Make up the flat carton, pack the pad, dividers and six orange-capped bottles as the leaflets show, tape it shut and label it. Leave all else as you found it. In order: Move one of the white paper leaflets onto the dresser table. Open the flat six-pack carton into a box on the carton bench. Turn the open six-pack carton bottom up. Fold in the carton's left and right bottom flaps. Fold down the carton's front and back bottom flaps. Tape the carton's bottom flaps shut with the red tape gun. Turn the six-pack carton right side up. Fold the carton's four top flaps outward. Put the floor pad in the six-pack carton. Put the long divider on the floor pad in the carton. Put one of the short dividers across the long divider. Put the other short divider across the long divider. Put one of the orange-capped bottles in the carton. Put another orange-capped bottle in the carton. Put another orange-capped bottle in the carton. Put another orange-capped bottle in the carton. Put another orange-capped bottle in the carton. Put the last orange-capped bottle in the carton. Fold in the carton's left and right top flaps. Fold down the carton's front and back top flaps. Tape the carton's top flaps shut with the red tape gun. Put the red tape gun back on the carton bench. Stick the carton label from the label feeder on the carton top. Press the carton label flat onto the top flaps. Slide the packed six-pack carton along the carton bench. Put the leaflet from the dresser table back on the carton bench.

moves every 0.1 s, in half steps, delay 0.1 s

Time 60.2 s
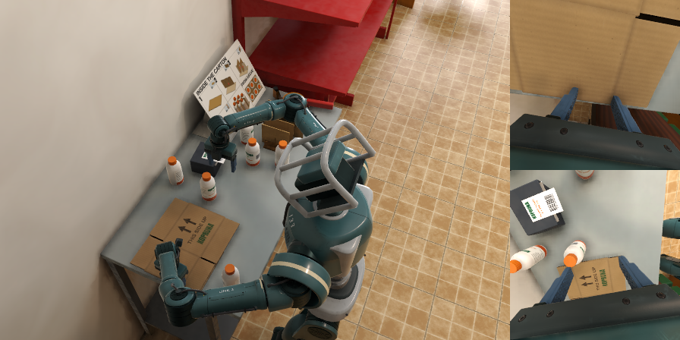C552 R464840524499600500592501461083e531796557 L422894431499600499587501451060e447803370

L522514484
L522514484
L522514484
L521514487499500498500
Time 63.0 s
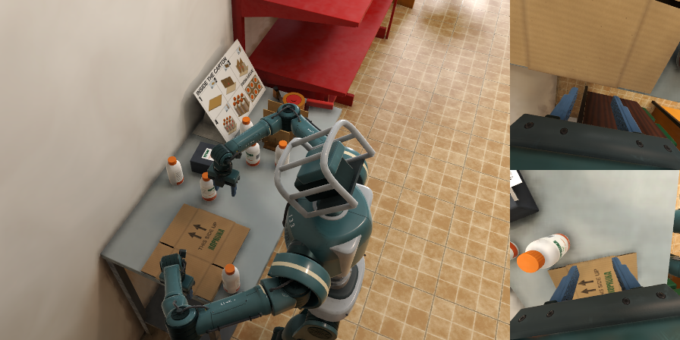C552 R466862510499600500592501461061e527806554 L429891418501600498592499460061e450800356

hold
R500504500 L500502500500500500504
R498522496 L496506500
R497542493500502500500 L492510501500500500503
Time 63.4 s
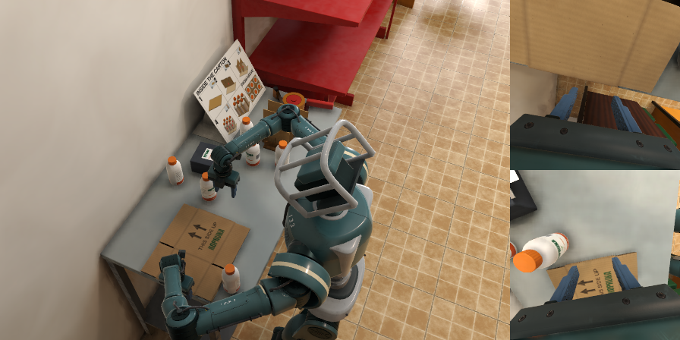C552 R466863510499600500592501461061e527806554 L429891417501600498592499460065e450800356

R496552491 L490510502
R496554491 L491512499501502502500
R495552489 L491512499
R495552489498502501500 L491512499501500502504
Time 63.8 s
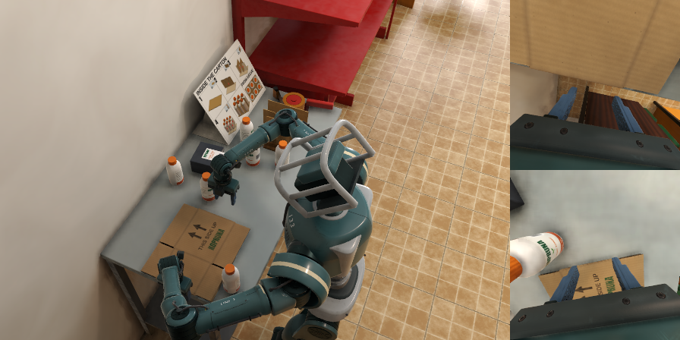C552 R465874508499600500592501460061e525811553 L427893417500600499591499459065e450801357

R496552491 L491512499500500500500
R497552493 L493512499
R498546494 L494512500500502500500
R499538498 L491512499501502502503
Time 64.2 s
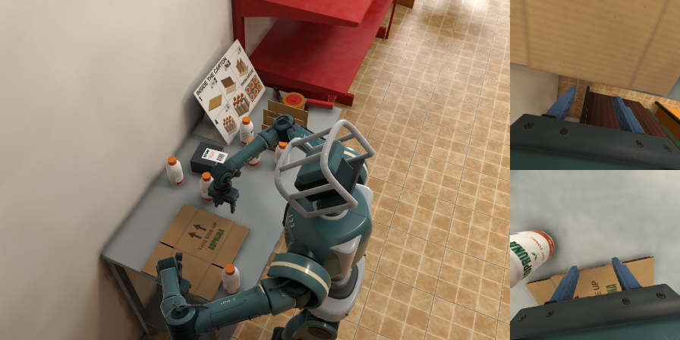C552 R464886506499600500591501459061e524817550 L425896417500600499591500459069e450803358

R499536498 L491512499
R497532499 L491512499
R497522499 L495508498
R500508500
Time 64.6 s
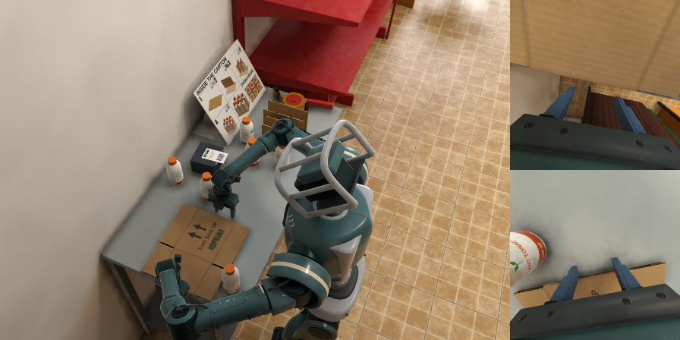C552 R464893505499600500591501459061e523821549 L423898417499600499591500458072e450804359

hold
hold
hold
R500502500
R500504500
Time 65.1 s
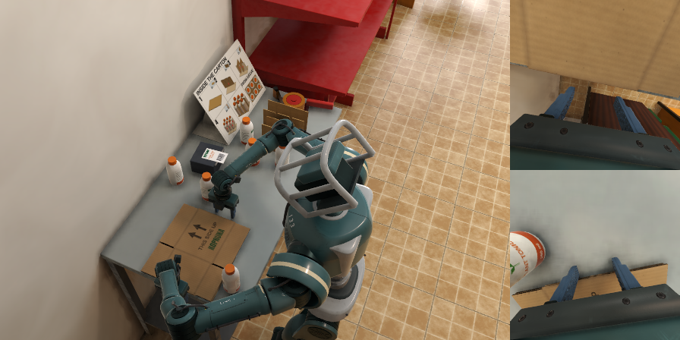C552 R464893505499600500591501459061e523821549 L423898417499600499591500458072e450804359

R500506500
R500506500
R500506500
R501506502
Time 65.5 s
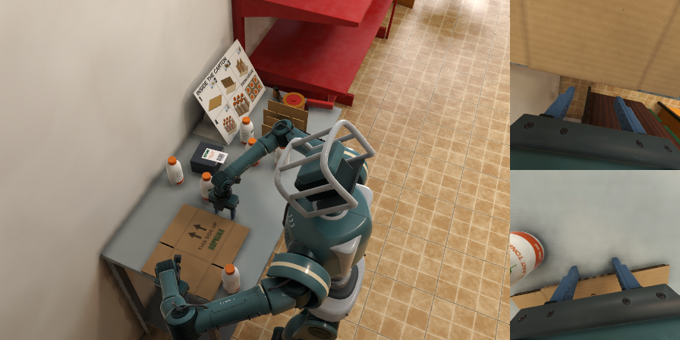C552 R464894505499600500591501459061e523821549 L423898417499600499591500458072e450804359

R501508502
R501508502
R500506500
R500500500
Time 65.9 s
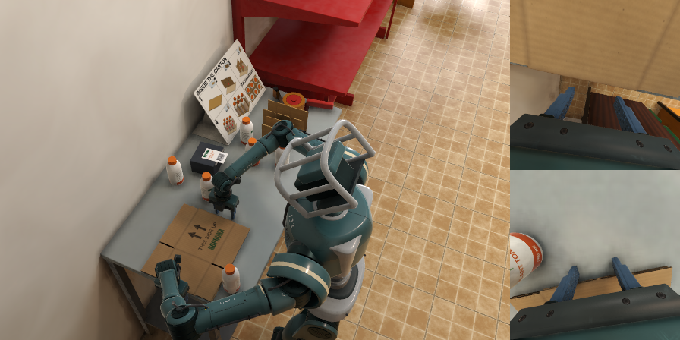C552 R464895506499600500591501459060e523822548 L423898417499600499591500458072e450804359

hold
hold
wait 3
R498498494502502499500
R495496487
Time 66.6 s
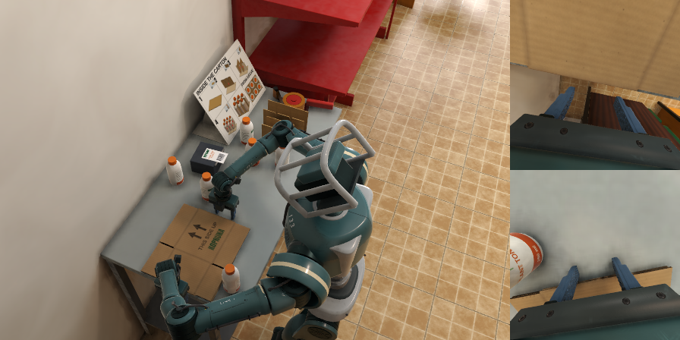C552 R464895505499600500591501459061e523822548 L423898417499600499591500458072e450804359

R493498483
R493500483
R491500484
R491500484
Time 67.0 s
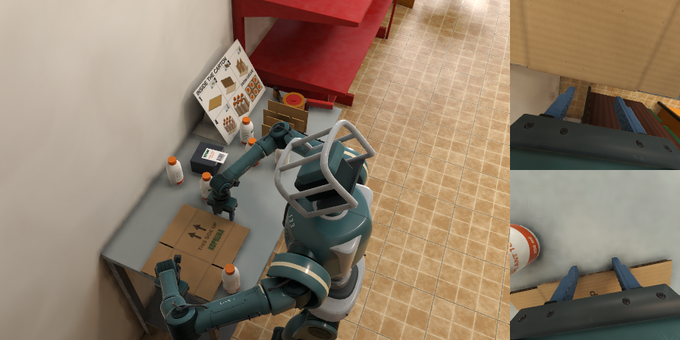C552 R462894502499600500591501458061e520822546 L423898417499600499591500458072e450804359

R490500482
R491500484
hold
R498500496
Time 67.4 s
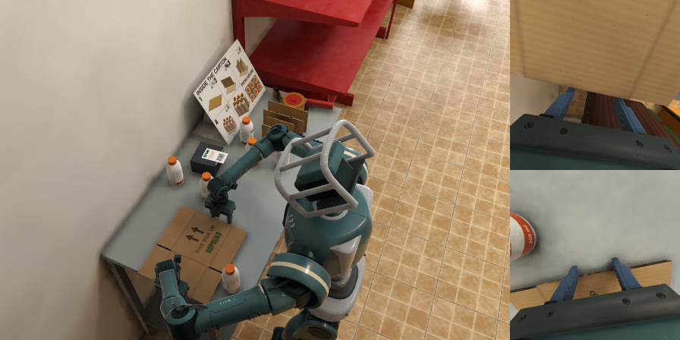C552 R460894499499600501591501458061e518822544 L423898417499600499591500458072e450804359

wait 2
R499500498
R498500496
R498500494
hold
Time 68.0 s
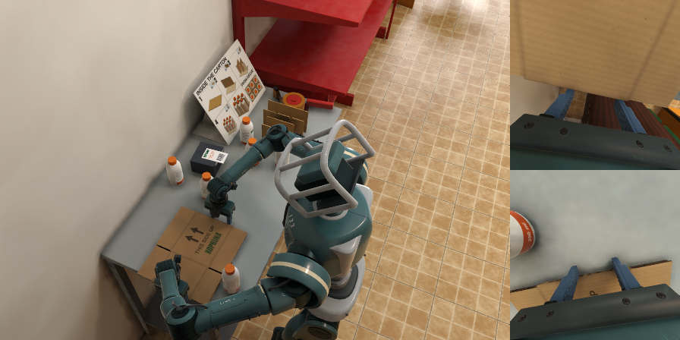C552 R460894499499600500591501458061e518822543 L423898417499600499591500458072e450804359

R498502496
R498502496
R498502494
R497500493
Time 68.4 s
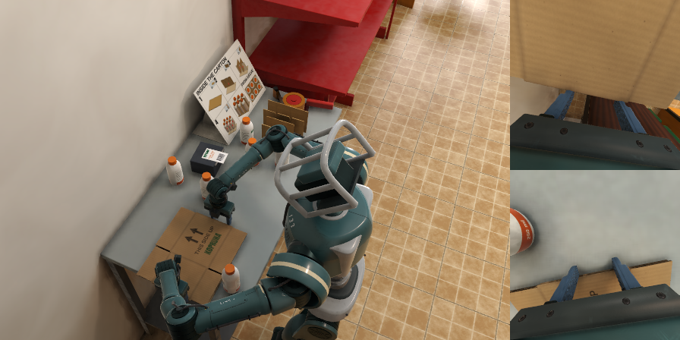C552 R460895498499600501591501458061e517823543 L423898417499600499591500458072e450804359

R497500493
R498500490
R497500488
R497500488
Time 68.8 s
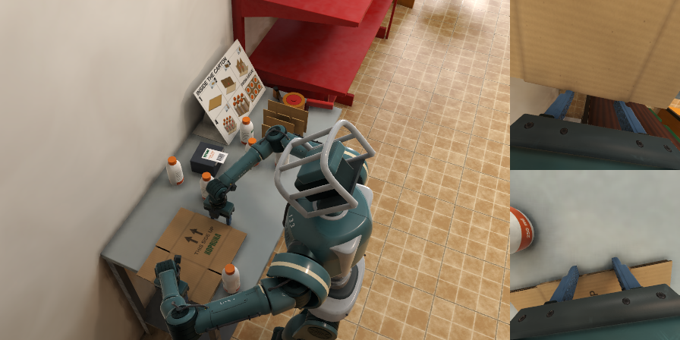C552 R460894498499600501591501458061e517823543 L423898417499600498591500458072e450804359

R496500486
R500500500 L500500500500500500500
R501500502498500501500 L501500502
hold
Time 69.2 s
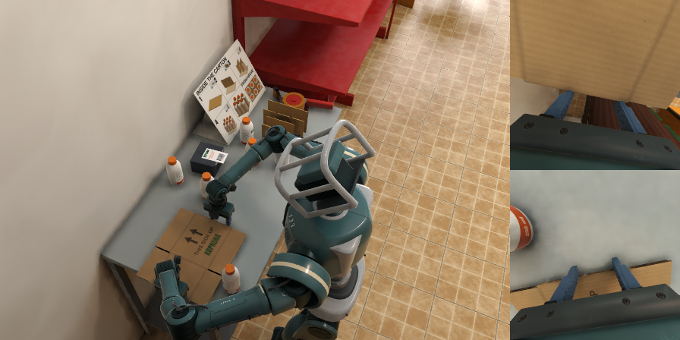C552 R460894497499600501591501458061e517823543 L423898416499600498591500458072e450804359

hold
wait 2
R499500498498500501500
R500500496
R498500494498498501500
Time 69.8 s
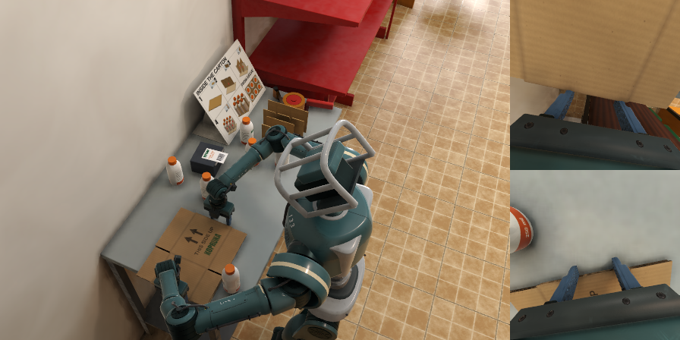C552 R460894497499600500591501458061e517823543 L423898416499600498591500458072e450804359

R497498493
R497498493
R497496493
R497494493
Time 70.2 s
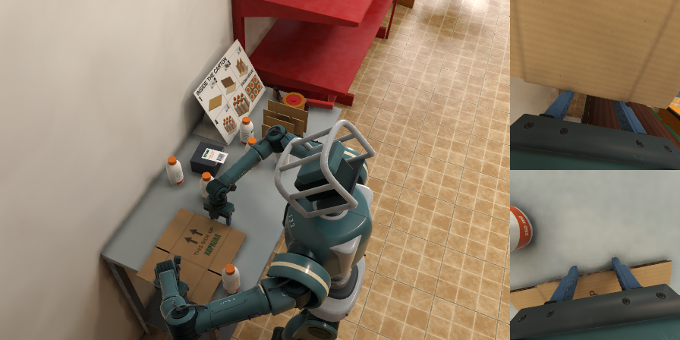C552 R460894497499600500591501459061e517823543 L423898416499600498591500458072e450804359

R497492493
R497492493
R497492493
R497492493
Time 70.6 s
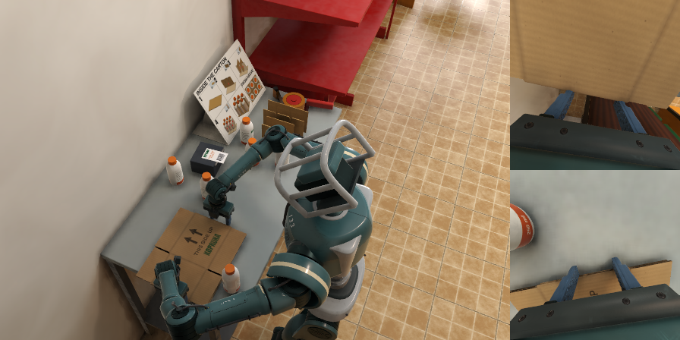C552 R459893497499600501591501459061e517822543 L423898416499600498591500458072e450804359

R497490493
R497490493
R497490493
R497490493
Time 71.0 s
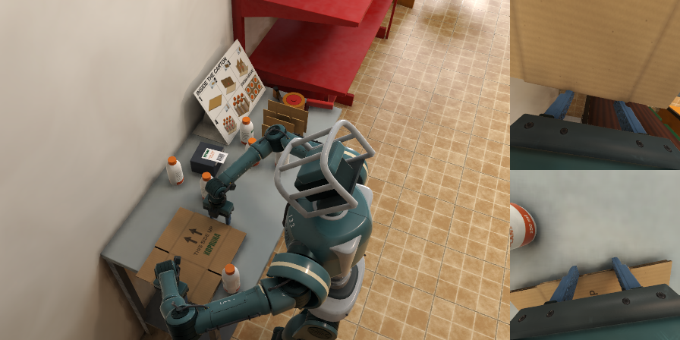C552 R459892497499600501591501459061e516821543 L423898416499600497591500458072e450804359

R496490491
R496492491
R496492491
hold
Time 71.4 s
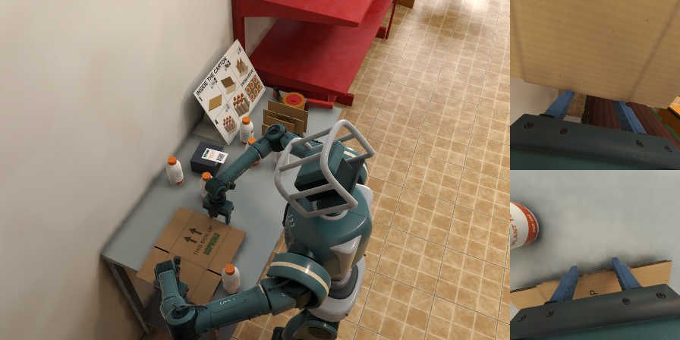C552 R459890496500600501591501459061e516821543 L423898415499600497591500458072e450804359

hold
hold
R499496492 L503498507504500498500
R498494490501498502500 L501498508507500497500
R496492491504498500500 L502498510509500496500
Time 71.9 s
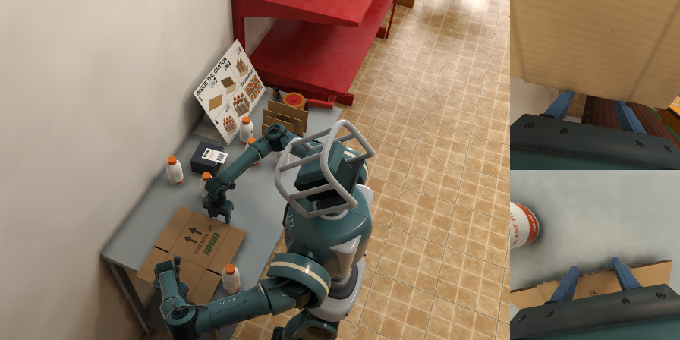C552 R459890496500600502591501459061e516821543 L423898416500600499591500458072e450804358

R496494491506500498500 L504498509509500496500
R496494491504500498500 L503498512509500496500
R496494491504498498500 L503498512510500498500
R496492491504498500500 L503498512510500498500
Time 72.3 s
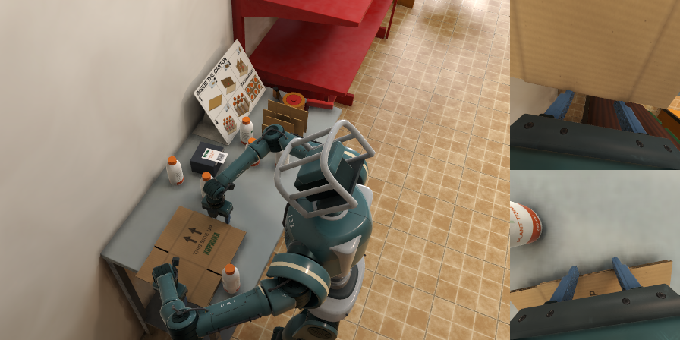C552 R459889496502600507591501459061e514820541 L423899416502600504591500458072e451805356

R497492488506498500500 L503498512510500498500
R497492488506498498500 L504498514509500496500
R495494489504498498500 L504498514511500495500
R495496487502498499500 L504496516
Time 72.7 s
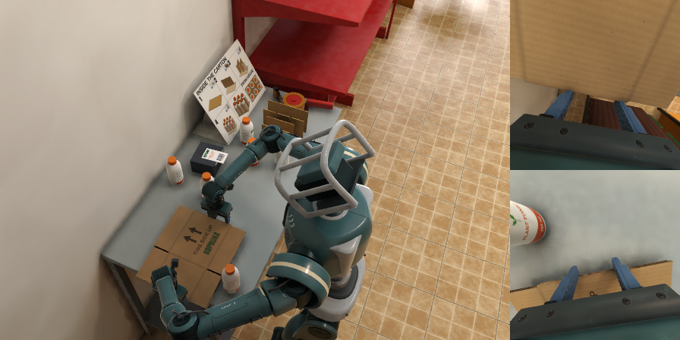C552 R459888496504599512591501459061e512819539 L423899416504600508591500458072e451806354

R494496485
R496496484 L505496517
R495496483 L506496519
R494496481 L507496521
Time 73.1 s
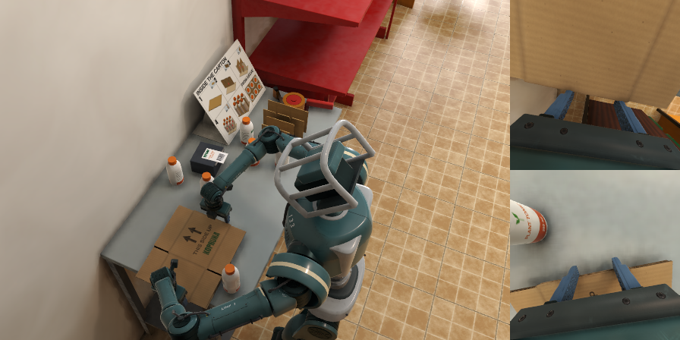C552 R459888496505599514591501459061e511818538 L423899416504600509591500458072e451806354

R493496479 L509496520
R493496477 L509496522
hold
hold
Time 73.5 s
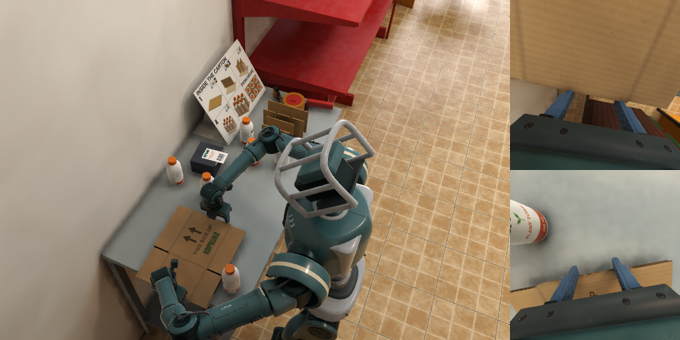C552 R459887496505599515591501459061e510818538 L423899416503600508591500458072e451806354

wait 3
R495492483 L506486519
R496484484 L507474517
R495474487 L505462517
R494468485 L507458517
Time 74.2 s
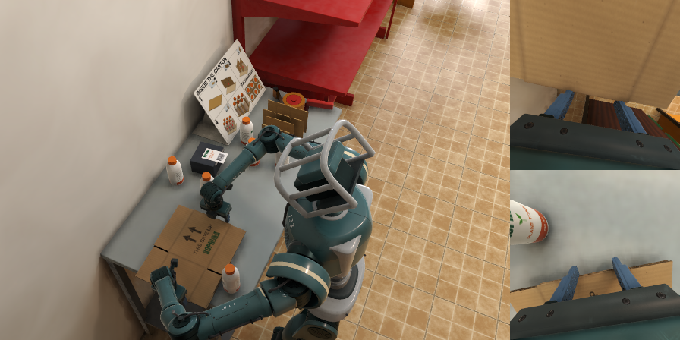C552 R459886496505599514591501459061e511818538 L423897416504600508591500458072e452805354

R494464485 L507456517
R496462484 L507456517
R496462486 L506456519
R495460487 L506454519
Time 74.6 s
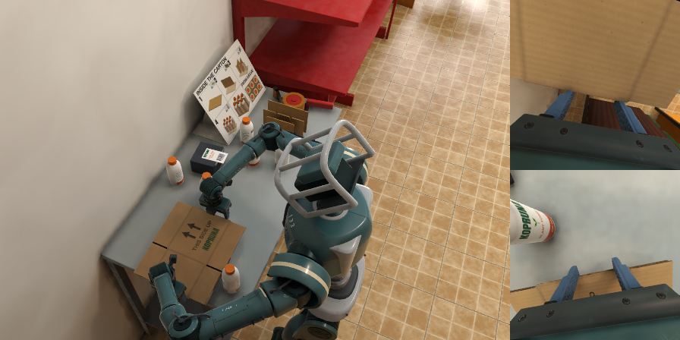C552 R459878496505599514591501459061e511814540 L423888416503600509591500458072e453801351

R494462485 L505454517
R496460484 L505454517
R497462484 L505456517
R496460484 L505456517
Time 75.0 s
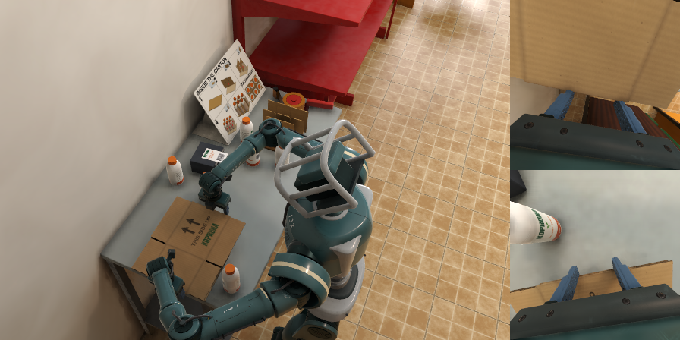C552 R459872496505599514591501459061e511811540 L423881416503600509591500458072e453798349

R494462485 L505456517e503476497
R496462484 L507456517506500498500
R496462486 L507456517
R496462484 L507456517
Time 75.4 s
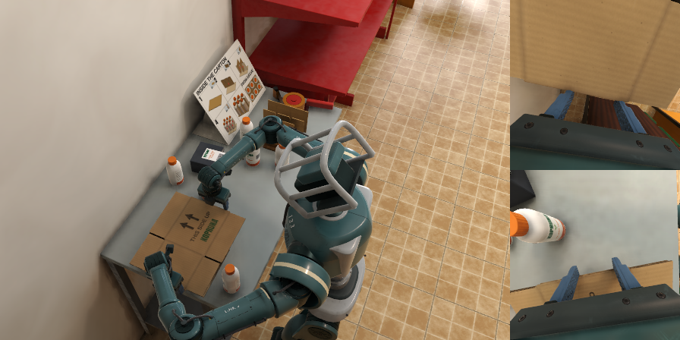C552 R459863497505599514591501459061e511807541 L423872416504600509591500458072e454794348

R496464484 L507456517
R496462484 L507456517
R496462484 L507454517
R496462484 L507454517
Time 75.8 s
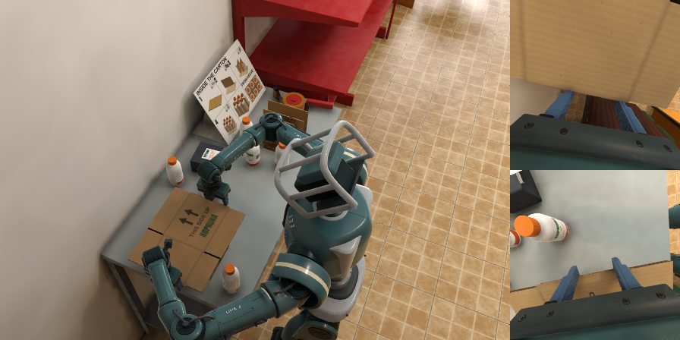C552 R459856497505599514591501459061e510803541 L423863416504600509591500458072e455791347

R496462484 L507454517
R498464486 L509456516
R498476486 L507472517
hold
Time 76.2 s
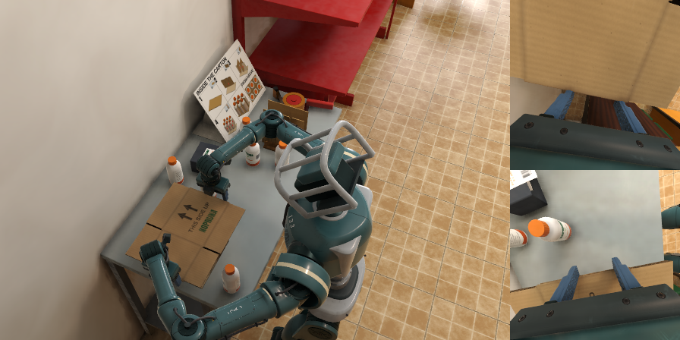C552 R460849497505599514591501459061e511800542 L423855416504600509591500458072e456789346

L506496515
hold
hold
hold
B498499500
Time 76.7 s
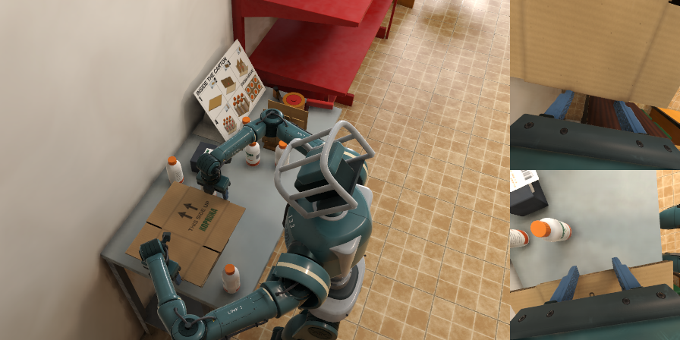C552 R460848497505599514591501459061e511800542 L423855416504600509591500458072e456789346

B496498500
B495498500
B494497500
L504496516 B493497500
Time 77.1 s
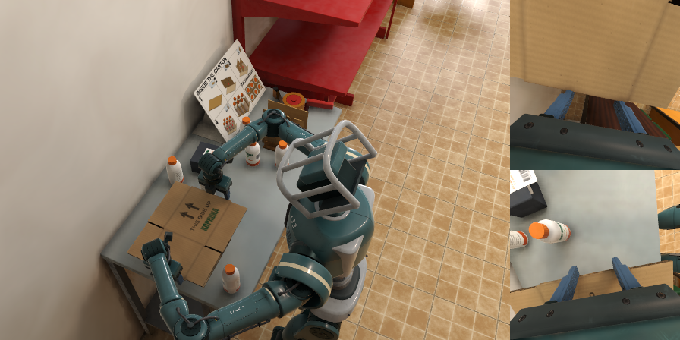C552 R462848497505599514591501459061e513800542 L426855416504600509591500458072e458789346

B492496500
B491496500
B490496500
B490496500
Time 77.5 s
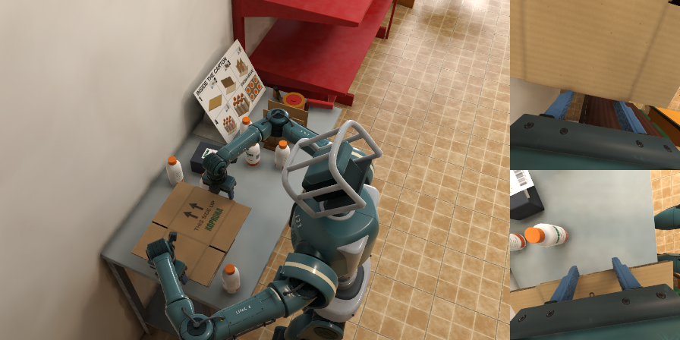C552 R466849497505599514591501459061e517800542 L430855416504600509591500458072e462789346

B491495500
B491495500
B491496500
B492497500
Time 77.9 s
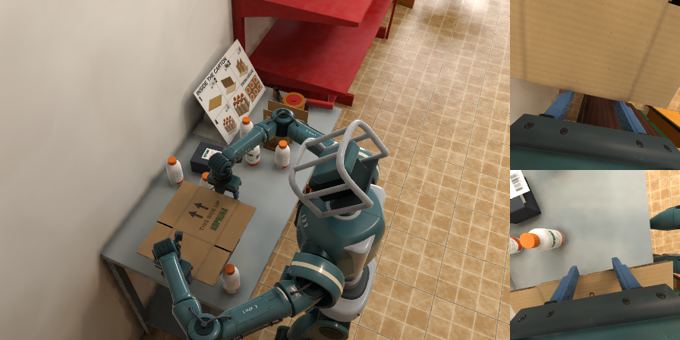C552 R470849497505599514591501459061e521800542 L434855417504600509591500458072e467789346

B493497500
B494497500
B495497500
B496498500
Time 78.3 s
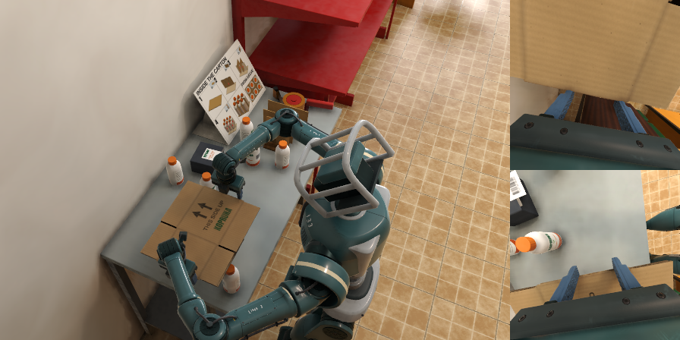C552 R473849497505599514591501459061e524800542 L437855417504600509591500458072e469789346

L506496515
hold
B499500500
B498499500
